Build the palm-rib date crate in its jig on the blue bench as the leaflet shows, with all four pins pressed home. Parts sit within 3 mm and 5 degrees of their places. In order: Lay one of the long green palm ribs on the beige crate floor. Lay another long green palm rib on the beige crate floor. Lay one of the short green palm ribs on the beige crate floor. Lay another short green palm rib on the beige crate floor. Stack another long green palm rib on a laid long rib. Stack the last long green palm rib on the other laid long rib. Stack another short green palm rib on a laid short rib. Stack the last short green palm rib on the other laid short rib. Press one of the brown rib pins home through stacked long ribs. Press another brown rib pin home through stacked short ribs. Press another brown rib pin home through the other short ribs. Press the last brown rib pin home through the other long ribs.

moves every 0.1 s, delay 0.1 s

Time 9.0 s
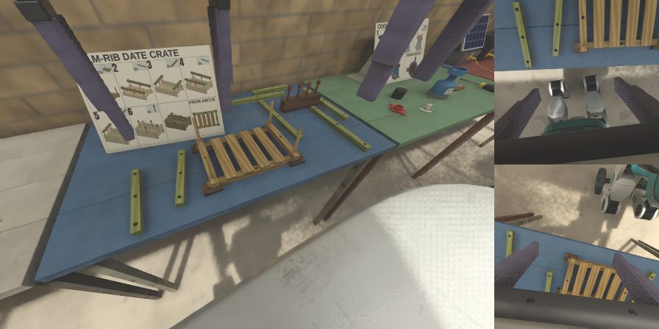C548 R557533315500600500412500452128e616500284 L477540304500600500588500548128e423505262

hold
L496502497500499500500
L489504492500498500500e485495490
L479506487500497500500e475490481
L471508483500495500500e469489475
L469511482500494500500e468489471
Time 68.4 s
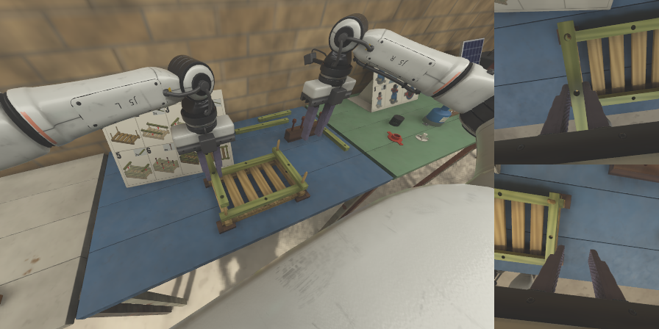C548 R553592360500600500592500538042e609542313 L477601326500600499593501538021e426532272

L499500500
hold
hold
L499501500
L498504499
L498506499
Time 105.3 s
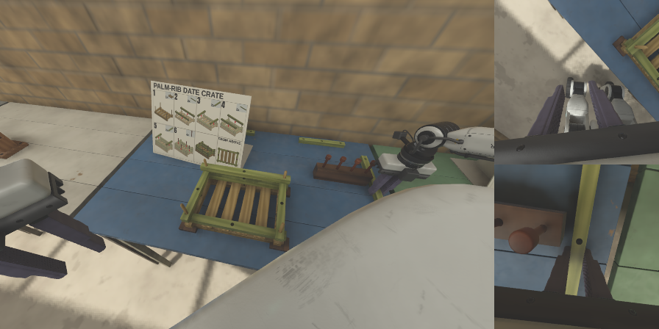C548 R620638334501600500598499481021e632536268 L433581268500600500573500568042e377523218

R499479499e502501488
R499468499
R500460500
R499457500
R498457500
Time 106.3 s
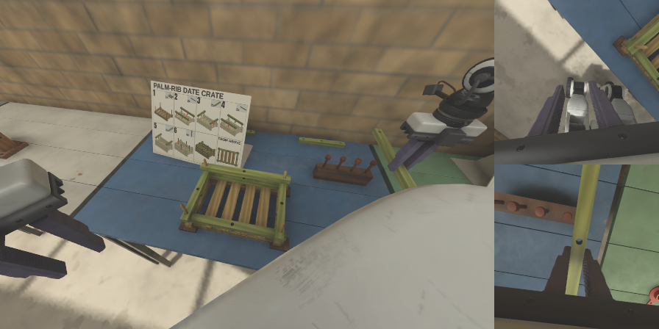C548 R610599333500600500599500488021e633533260 L433581268500600500573500568042e377523219

R457493497500488501500e499506515
R455496497500486501500
R455497497500485501500
R456499497499485500500
R456500498500484500500
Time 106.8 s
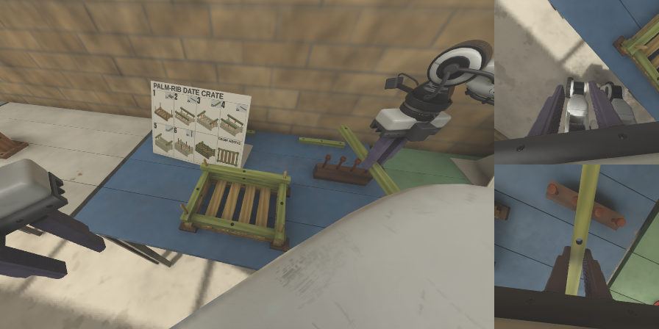C548 R586596331501600500599499514021e632535271 L433581268500600500573500568042e377523219

R455501498500483501500
R454500497500483501500
R455499496500483501500
R456498496500483501500
R456499496500483501500
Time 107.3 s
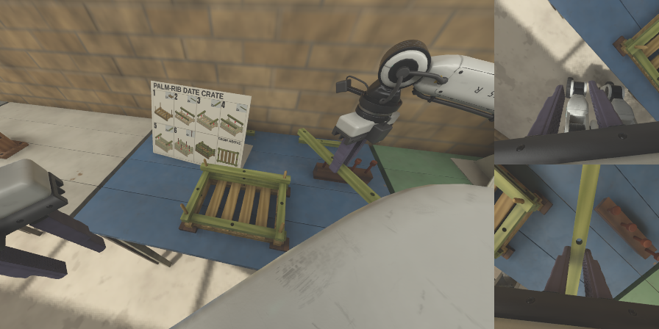C548 R564596329500600500590500543021e627537286 L433581268500600500573500568042e377523218

R456500496500483500500
R456500493500484500500
R456499490500484500500
R457499487500484501500e470503534
R458499485500484501500e467503531
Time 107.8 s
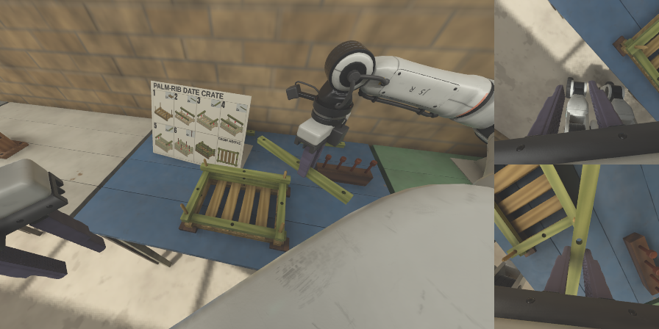C548 R537596324500600500570500571021e610543312 L433581268500600500573500568042e377523218

R459499483500484501500e462505530
R460500482500485500500e462504528
R461499481500485500500
R462500480499485501500
R464501477499485501500
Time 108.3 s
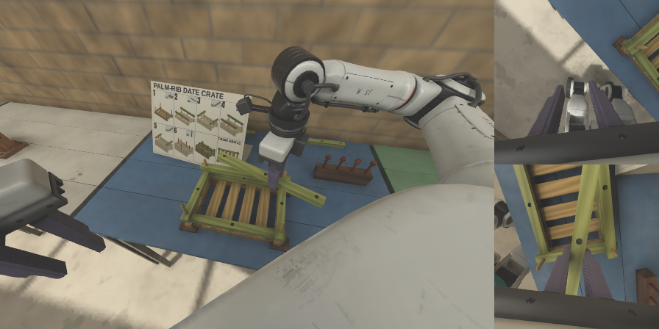C548 R517596315501600501548499588021e591545325 L433581268500600500573500568042e377523219

R465503475500485501500
R467507472500486501500
R470510470500487500500e459493509
R478509475500490500500e470491506
R486506481499493501500e480498502
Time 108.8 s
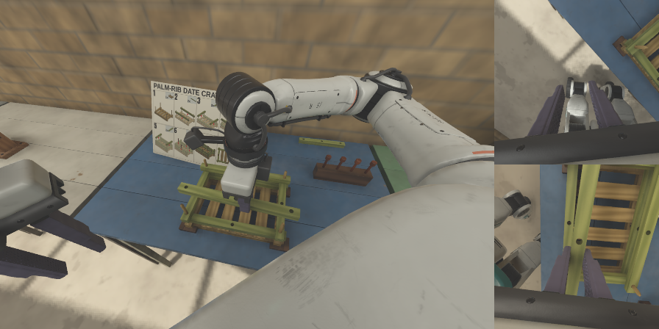C548 R498600299501600501522499598021e564545333 L433582268500600500573500568042e377524219

R493504489499496501500
hold
hold
hold
R500501501
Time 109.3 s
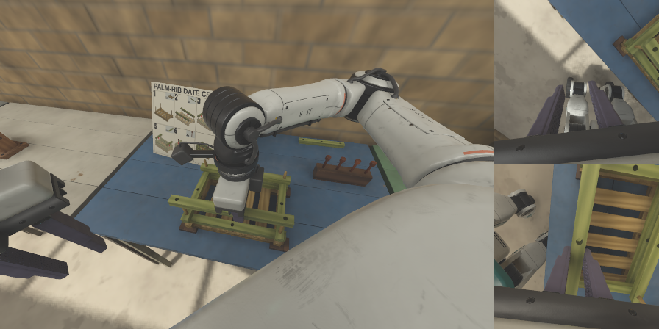C548 R496601296500600500519500598021e561545334 L433582268501600500573500568042e377524218

R500503502
R500504501500501500500
R500505500
R500505500
R500505500
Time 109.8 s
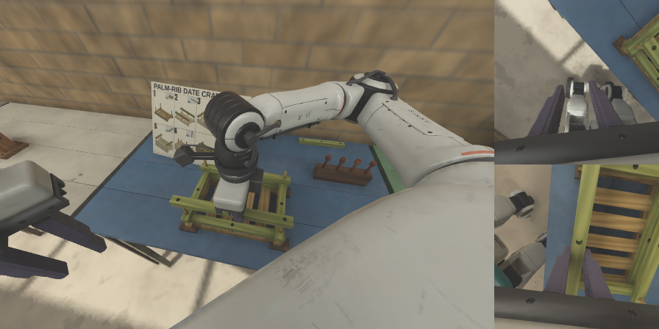C548 R496604297500600500519500598021e561546333 L433582268501600500573500568042e377524218

R500505500
R500506500
R500506500
R500506500
R500505500
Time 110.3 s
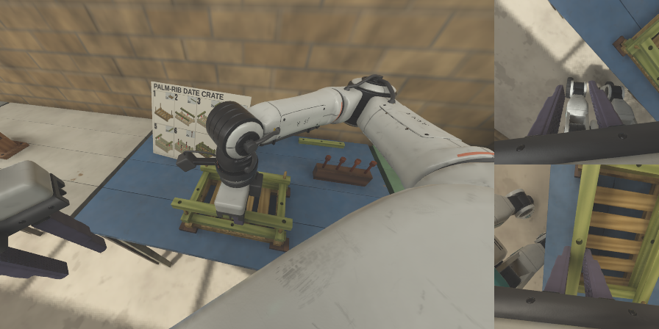C548 R496607297500600500519500598021e562549333 L433582268500600500573500568042e377524218

R500505500
R500506500
R500506499
R500505499
R499505499
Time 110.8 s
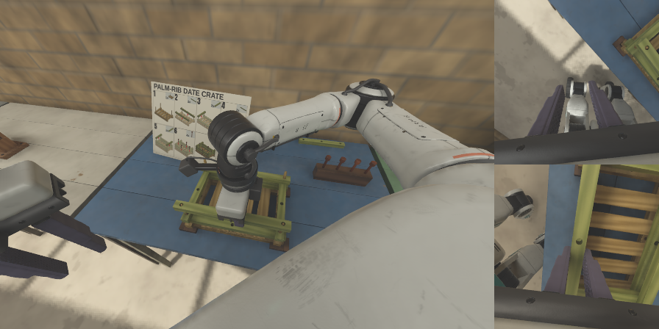C548 R496610297500600500519500598021e562550333 L433582268500600500573500568042e377524218

R499506499
R499506500
R500505500
R500505500
R500506500
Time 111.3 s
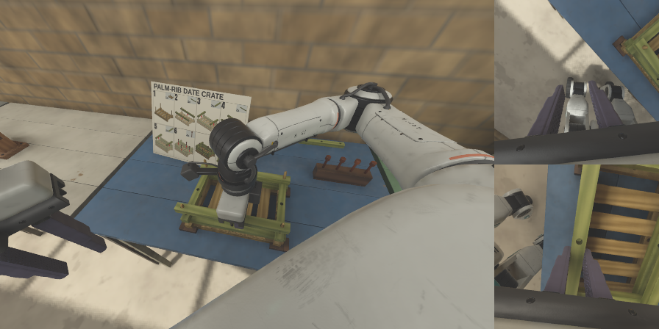C548 R496613297500600500520500598021e562552333 L433582268500600500573500568042e377524218

R499505500
R500505500
R500505500
R500506500
R500505500
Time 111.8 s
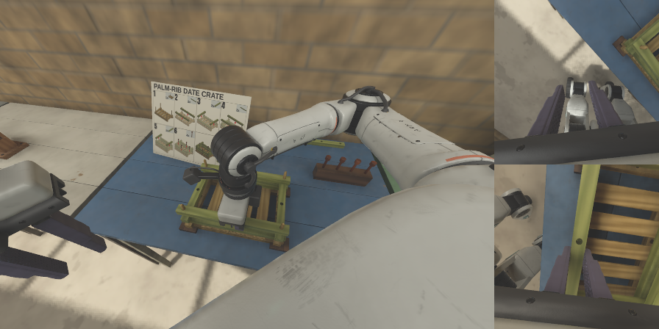C548 R496617297500600500520500598021e562554333 L433582268501600500573500568042e377524218

R500505500
R500505500
R500503500
hold
hold
R500502500500500500517
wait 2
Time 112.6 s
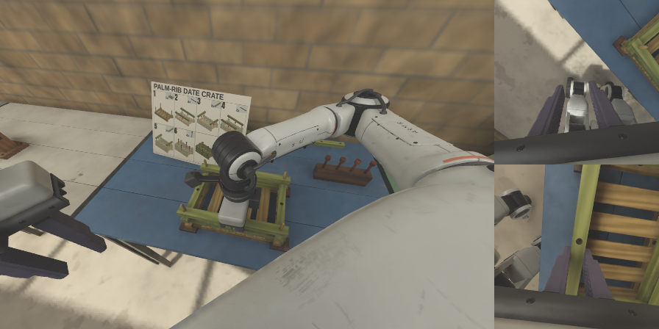C548 R496618297500600501520499598021e562555332 L433582268500600500573500568042e377524219

hold
R500501500
hold
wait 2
R500491500
R500480501
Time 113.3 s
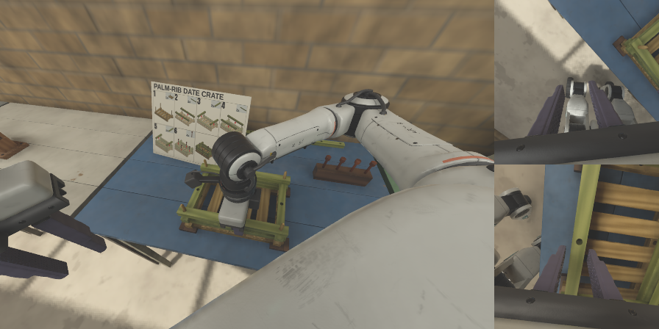C548 R496618297500600500520500598038e562554332 L433582268501600500573500568042e377524218

R502469504
R506463509500499500500
R516470517
R526481525500499499500
R532490529
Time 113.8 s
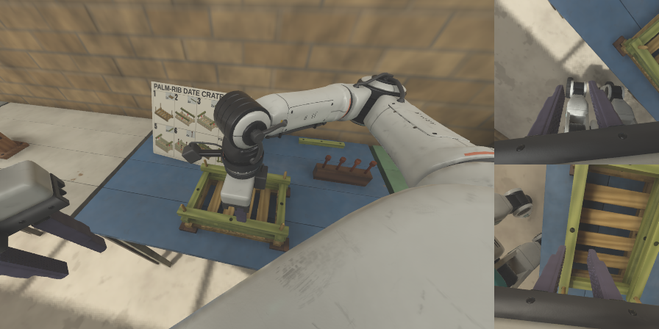C548 R501602303500600500519500598038e572546332 L433582268501600500573500568042e377524219

R534494530501499499500
R534496530
R533498530501500500500
R532499531502500500500
R532500533502500499500
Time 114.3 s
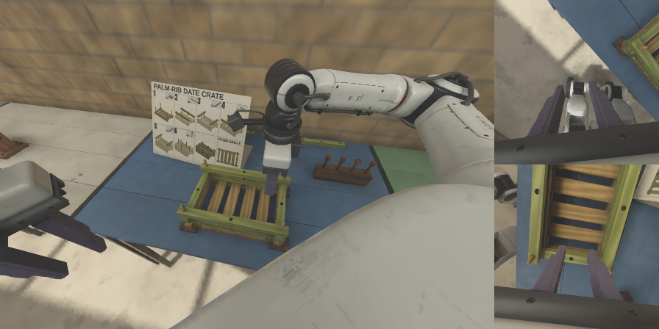C548 R518599317500600501517499598038e592545325 L433582268501600500573500568042e377524218

R531500534502500499500
R530500535502500499500
R529501534502500499500
R529501534502500499500
R529501534503500499500
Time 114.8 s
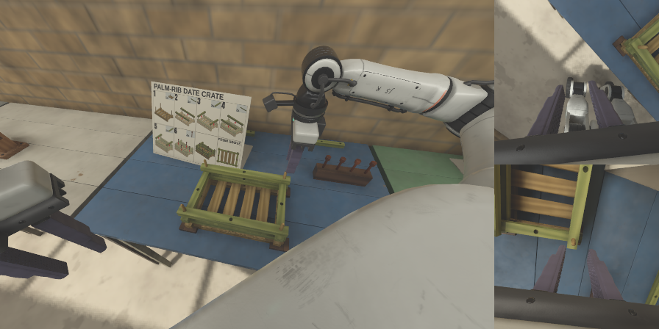C548 R537600338501600505517495598038e608544313 L433582268501600500573500568042e377524218

R530502533
R529502533503500500500
R528501534503500499500
R528502534
R528503534502500500500
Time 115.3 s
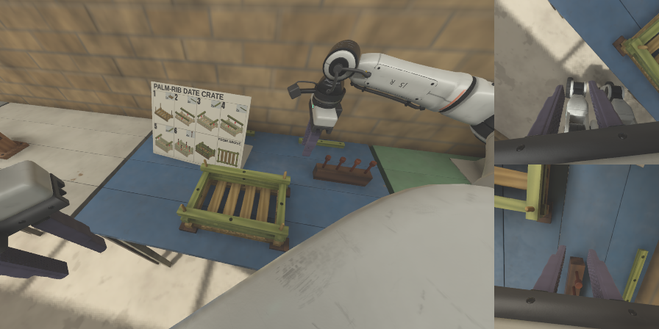C548 R553600357502600508517491598038e613543309 L433582268501600500573500568042e377524218

R529503535503500500500
R529503535503501499500
R528503534503501499500
R528504534
R528505533502500499500
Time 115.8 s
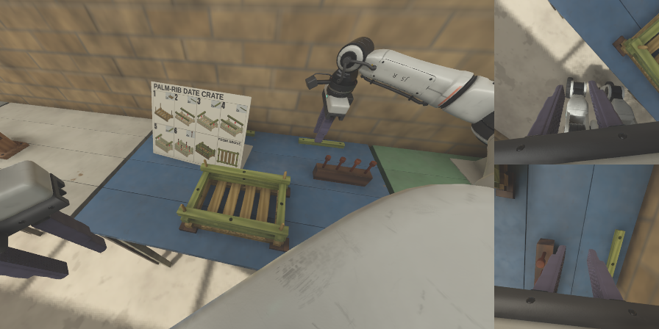C548 R569602376502599512518488598038e613544309 L433582268501600500573500568042e377524218

R528507533502500499500
R527512532502500500500e493500508
R526518531502500500500e491501509
R524522530
R519528527502500499500
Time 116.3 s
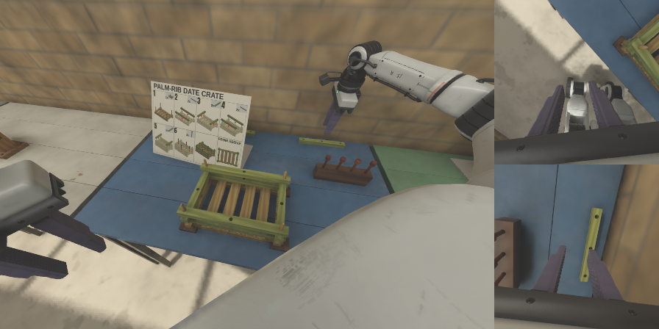C548 R584609394502599514517486597038e607545315 L433581268500600500573500568042e377523218

R513535521
R507538515
R502533509
R499525505
R499513502
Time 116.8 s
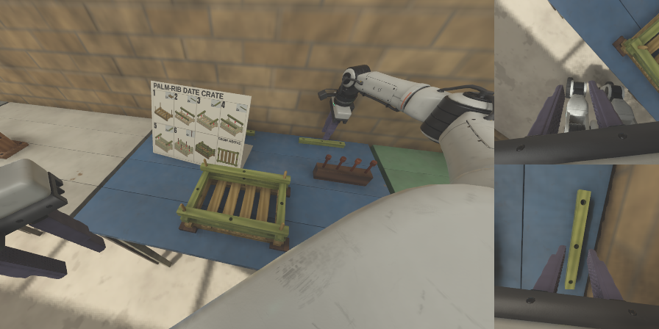C548 R590626402503599515517485597038e600551319 L433581268500600500573500568042e377523218

hold
R500500500
hold
hold
R500502500
R500504500
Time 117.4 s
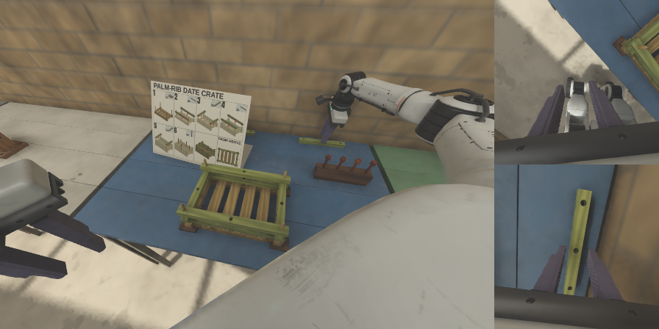C548 R589629403503599515517484597038e600551319 L433581268501600500573500568042e377523218

R500506501
R501506501
R500506501
R500505501
R500505501
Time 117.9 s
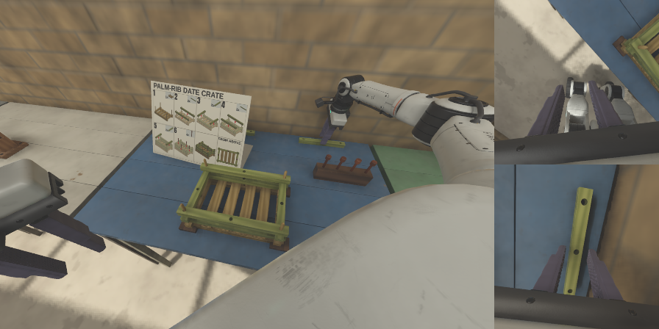C548 R589632403503599515517484597038e599552320 L433581268500600500573500568042e377523218

R500506500
R500506500
R501506501
R500506501
R500505500
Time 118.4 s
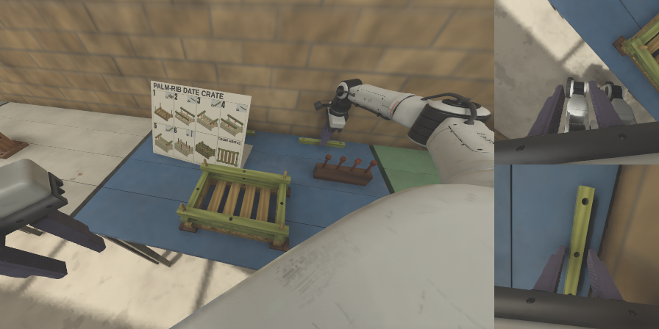C548 R590635403503599515517485597038e598554320 L433581268500600500573500568042e377523218

R501505500
R501505500
R500503500500499500500
hold
hold
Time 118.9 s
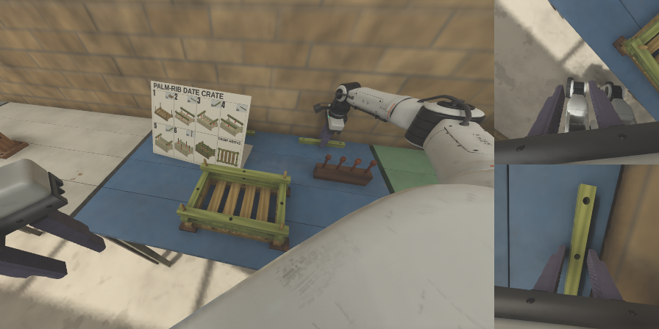C548 R590637403503599515517484597038e598554321 L433581268501600500573500568042e377523219

R500501500500500500462
hold
hold
hold
hold
hold
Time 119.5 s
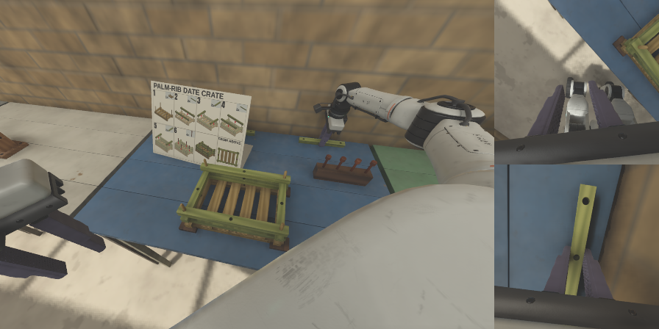C548 R590637403503599515517484597021e598554321 L433581268501600500573500568042e377523218

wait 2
R501492500
R501481498
R499468495
R497460492
R496460486499502501500
